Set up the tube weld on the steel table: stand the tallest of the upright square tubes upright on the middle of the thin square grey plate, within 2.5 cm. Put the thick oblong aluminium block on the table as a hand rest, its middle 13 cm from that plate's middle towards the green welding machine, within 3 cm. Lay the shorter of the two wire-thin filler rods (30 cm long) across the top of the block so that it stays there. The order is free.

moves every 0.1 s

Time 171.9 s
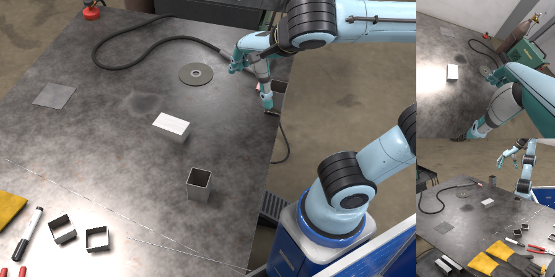C549 R526651420503600500451502587114t518487647i525624648m505625649r485625645l467623622e651612406

hold
R502501502t500503501i500496501m500496500r500496500l500497501
R505504507500499500500t500507501i500493501m500493500r500493500l500495503
R510509514500496500500t500510501i500490501m500490500r500490500l500493504
R516515523500491500500t500511500i500490500m500489500r500489500l500494503
R519518528500486500500t500511500i500490500m500489500r500489500l501494503
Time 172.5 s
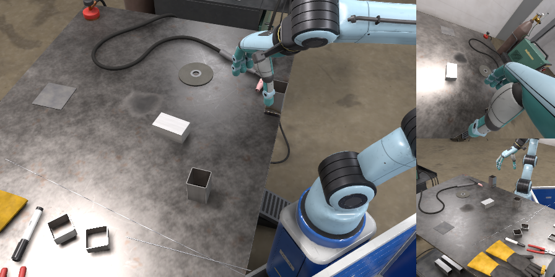C549 R528653424503600499448502585099t518498648i525613650m505614649r485615645l467615626e654614401

R519518529500484500500t500510500i500490500m500489500r500489500l500495502
R518517528501484501500t500510500i500490500m500489500r500489500l500494502
R516516527501484501500t500504500i500500499m500499500r500496500l500494502
R515516526501484501500t500516500i500495500m500497500r500496500l500493501
R515515526501485501500t500500499i500500499m500498500
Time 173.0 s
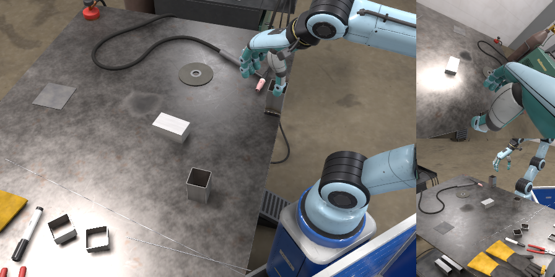C549 R535660434503600499430503572075t518511648i525604649m505604649r485602645l467605630e657620372

R515515525501485501500t500501500i500495500m500495500l500497500
R515515525501485501500t500508499i500493500m500495500
R516516525501485501500t500499500i500498500m500499500
R516517526501484500500
R518517528501482500500t500494500m500501500
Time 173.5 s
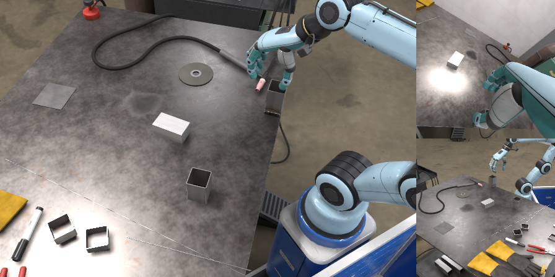C549 R540666443503600500418502558063t518517648i525597649m505599649r485600645l467602630e637620347

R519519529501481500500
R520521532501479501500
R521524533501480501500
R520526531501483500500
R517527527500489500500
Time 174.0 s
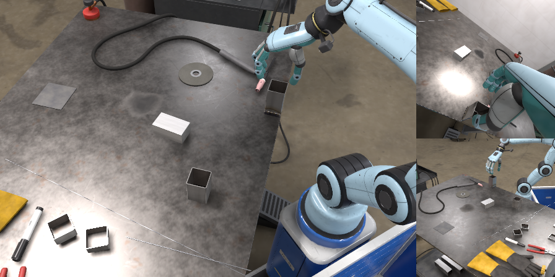C549 R549675456501600501405501532069t518513648i525599649m505599649r485600645l467602630e610614346

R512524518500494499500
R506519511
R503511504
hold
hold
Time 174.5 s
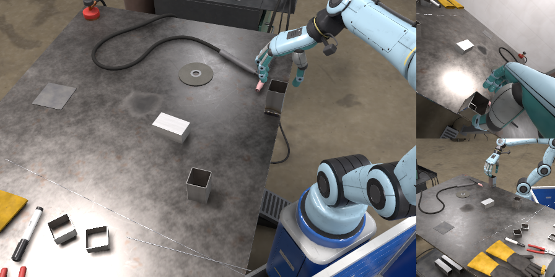C549 R552682460502600501404501527069t518513648i525599649m505599649r485600645l467602630e604611351

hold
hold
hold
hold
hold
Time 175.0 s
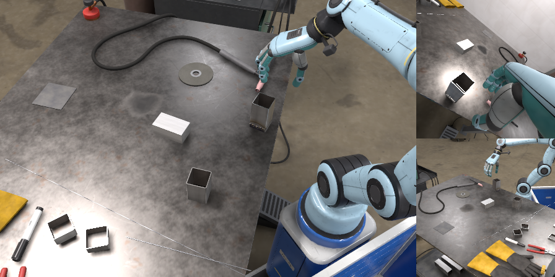C549 R552682460502600502404502527069t518513648i525599649m505599649r485600645l467602630e604611351

R499500499
R496500496500501500500
R491500490500503500500
R483500482500508501500
R476500474500513500500
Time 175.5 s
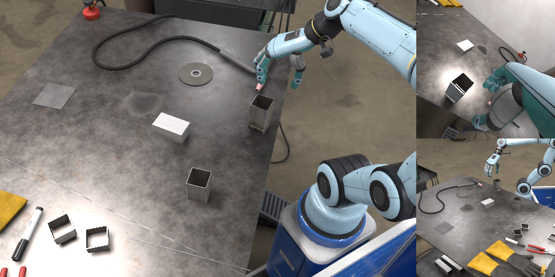C549 R549682458502600501405502530069t518513648i525599649m505599649r485600645l467602630e607612349

R472499470500516501500
R472500470500516501500
R476499474501513501500
R481500480501509501500
R487499488
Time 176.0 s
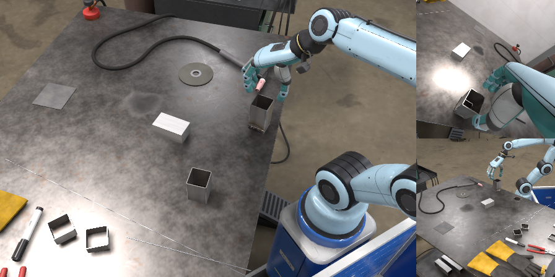C549 R540682449503600501412502547069t518513648i525599649m505599649r485600645l467602630e630617348

R493499494
hold
hold
hold
R500505499
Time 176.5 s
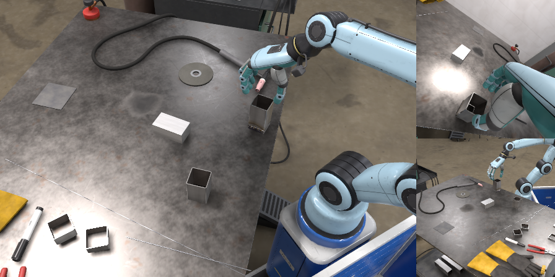C549 R538682446502600501413501549069t518513648i525599649m505599649r485600645l467602630e634618350

R500510498
R500520497
R500529496
R500533497
R500532497
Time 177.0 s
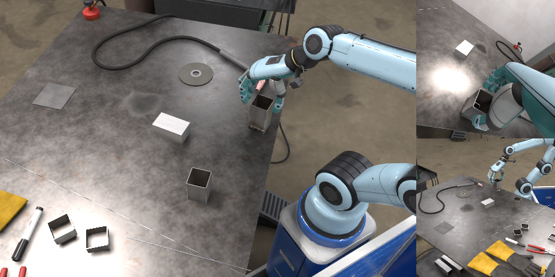C549 R538691445502600501413501549069t518513648i525599649m505599649r485600645l467602630e634618350

R500525499
R500518500
R500510500
R500505500
hold
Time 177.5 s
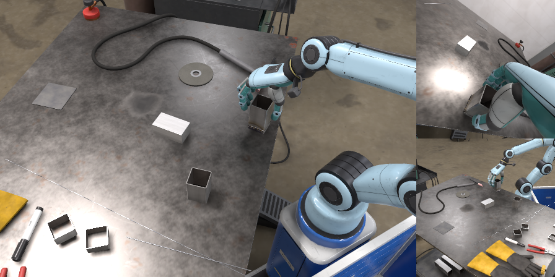C549 R538697445502600501413501549069t518513648i525599649m505599649r485600645l467602630e634618351

hold
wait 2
Rt500504500i500496500m500496500r500497500l500496500
Rt500506500i500495500m500495500r500495500l500495500
Ri500495500m500495500r500495500l500495500
Rt500504500i500495500m500495500r500495500l500495500
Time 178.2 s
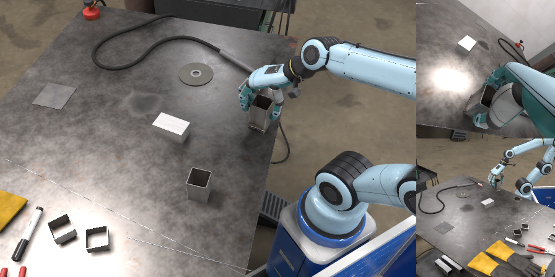C549 R538697445502600501413501549060t518517648i525594649m505595649r485596645l467597630e634618351

Rt500504500i500495500m500495500r500495500l500495500
Ri500495500m500495500r500495500l500495500
Rt500504500i500496500m500495500r500495500l500495500
Rt500499500i500496500m500495500r500495500l500495500
Rt500498500i500496500m500495500r500495500l500495500
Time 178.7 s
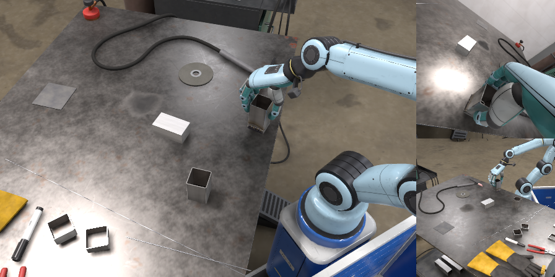C549 R538697445502600501413501549050t518520648i525588649m505588649r485589645l467590630e634618351

Ri500496500m500499500r500495500l500495500
Rt501514498i500495499m500497499r500495500
Rt502528495i500489498m500494498
Rt503539490i499484496m500491497r500495499
Rt502535490i499483495r500494498
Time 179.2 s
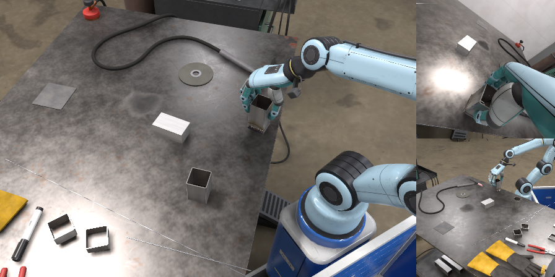C549 R538697445502600501413501549046t519522648i525585649m505586649r485585645l467585630e634618351

Rt502536490i499479495m500488497r501493498l500497500
hold
Rt501535490r501494499
R500497500
R500493500
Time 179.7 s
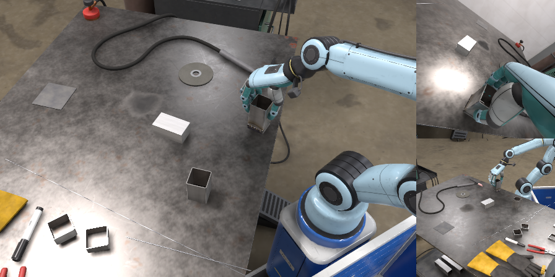C549 R538697445502600501413501549045t520523648i524585649m504585649r485584645l467582630e634618351

R500483500
R498472501t500536489
R491463503
R480459505
R466462507
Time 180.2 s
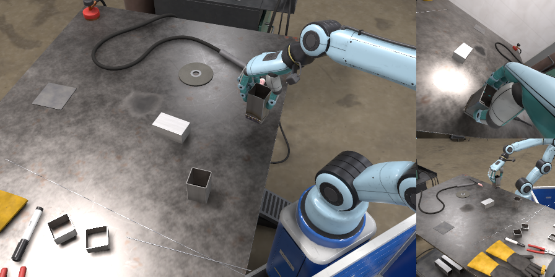C549 R534686446502600501413501549045t519523648i524585649m504585649r485584645l467582630e635617353

R452468509
R440478511t499536489
R433489513
R428497514
R425501514
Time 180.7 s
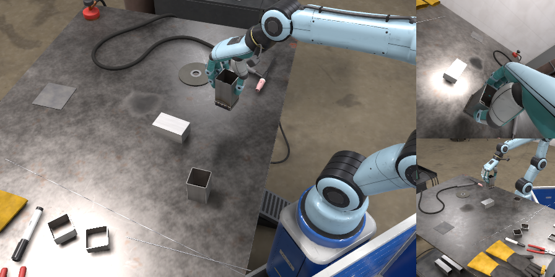C549 R514679451503600501413502549045t519523648i524585649m504585649r485584645l467582630e628607375

R424503513
R425504513
R427505513500501501500
R428504513t498536489m501489496
R427503513
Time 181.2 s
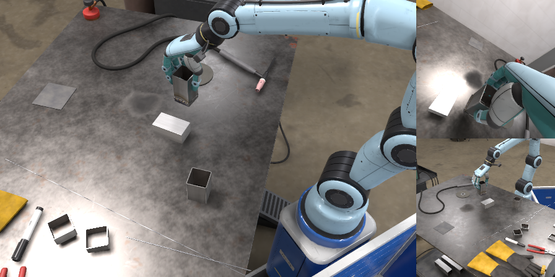C549 R485680456503600501413503550045t519523648i524585649m504585649r485584645l467582630e606601394

R426503513
R427504513
R427504512
R428503513
R428503513
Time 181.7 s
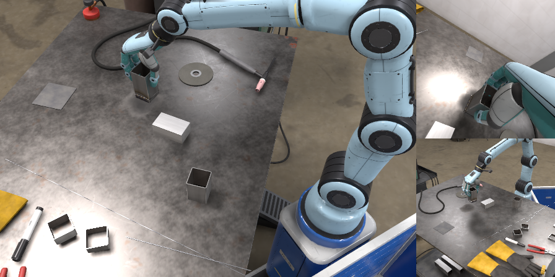C549 R453682462503600501413503550045t517523648i524585649m505585649r485584645l467582630e581601406

R428503515
R429504516500501501500
R429503516
R430502517
R429501516
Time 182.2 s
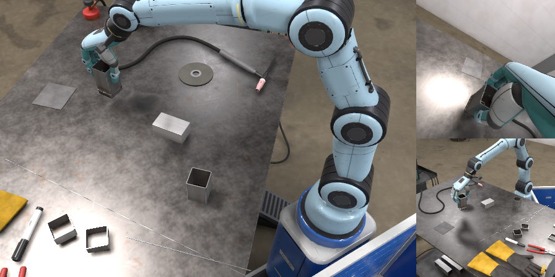C549 R425683468503600501414503551045t517522648i524585649m505585649r485584645l467582630e555607416

R428501515
R428503513
R428503514
R429506514
R431508514
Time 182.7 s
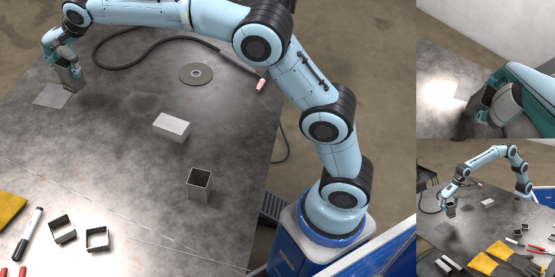C549 R397684474504600501414503551045t517522648i524585649m505585649r485584645l467582630e530620424

R439514511t501536490i500481495r501493498
R451519509
R467521506
R482520503
R493514501
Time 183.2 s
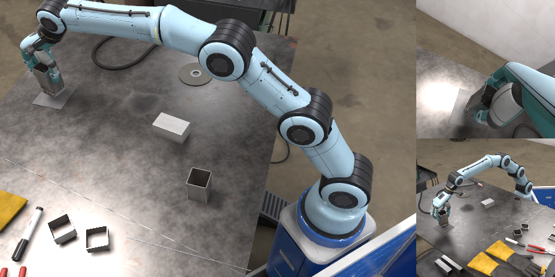C549 R381692477503600501414502551045t517522648i525585649m505585649r485584645l467582630e512634429

R498507500
hold
R500501500500501501500
hold
hold
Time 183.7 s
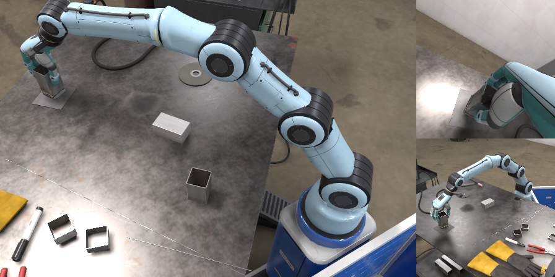C549 R381693477502600501414501551045t517522648i525585649m505585649r485584645l467582630e512634429

R501499500500500500500
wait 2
R500500499
R499502497t502536490m500489497
R499504496
R500506497
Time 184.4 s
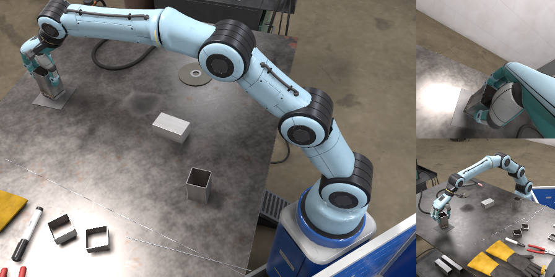C549 R381694476502600501414502551045t518522648i525585649m505585649r485584645l467582630e512634429

R500506498
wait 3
Rt501534491r500494498
R500500500t500517497i500491498m500495499r500497499
Rt500499500i500501500m500500501r500501500
Rm500501500l500501500
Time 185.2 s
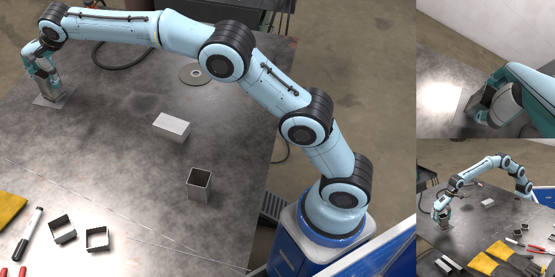C549 R381696476502600501414502551046t517522648i525585649m505585649r485584645l467582630e512634429

R500497500i500501500
R500492500t500501500i500501500m500501499r500501500l500502500
R500485500t500499500i500501500m500502500r500502500l500503500
R502472500t500496500i500505500m500505500r500506500l500506500
R504461499t500494500i500508500m500508500r500509500l500512500
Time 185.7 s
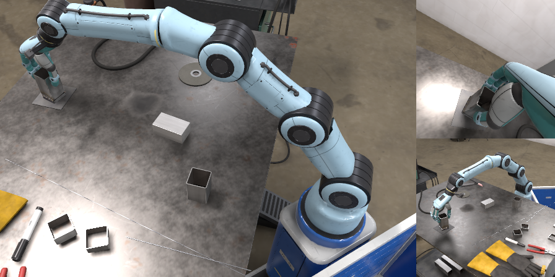C549 R381692476502600501414501551052t518519648i525588649m504588649r485588645l467586630e512634429

R511456496t500493500i500510500m500510500r500511500l500515500
R521458492t500493500i500511500m500511500r500511500l500515500
R535470486t500492500i500511500m500511500r500511500l501510500
R547483482500499500500t500490500i500511500m500511500r500511500l501507499
R558496478t500489500i500511500m500511500r500511500l501507498
